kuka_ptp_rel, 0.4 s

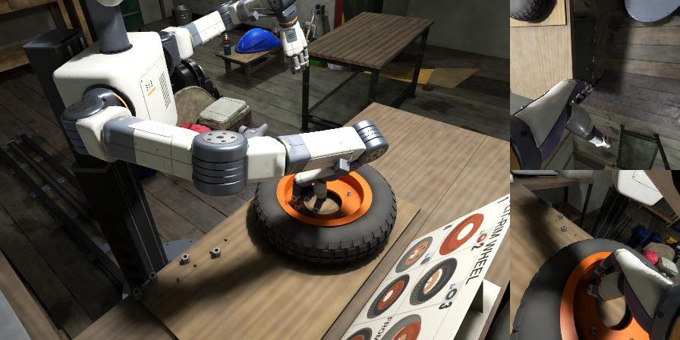R joints 93 25 -106 61 123 -110 -118, 536 -213 81, -8 -25 -96, -94 34 -1, 5, tips 15 32 125, 15 61 126, 6 44 74, -10 40 66, -22 39 59. L joints 91 69 -70 111 83 -108 -41, 461 408 226, 4 73 -69, -27 67 69, 96, tips 15 12 123, 21 -105 124, 4 -106 125, -13 -107 121, -28 -104 103. Torso joints 655. Base. Camera 543 -835 700, -15 77 -62, 99 14 -7

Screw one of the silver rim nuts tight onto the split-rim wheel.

R: PTP_REL {A1 -1.05, A2 3.39, A3 2.21, A4 -0.40, A5 4.38, A6 4.59, A7 12.13}
R: GRIP(0.0)
R: SET_thumb({thumb_x 5.3, thumb_y 35.1, thumb_z -21.1})
R: SET_index({index_x 7.2, index_y -30.8, index_z -20.5})
R: SET_middle({middle_x 0.1, middle_y 0.1, middle_z -4.8})
R: SET_ring({ring_x 0.0, ring_y -0.1, ring_z -4.3})
R: SET_little({little_x 1.4, little_y 0.1, little_z -4.2})
L: PTP_REL {A1 -0.06, A2 0.12, A3 0.00, A4 0.00, A5 -0.01, A6 0.10, A7 -0.10}
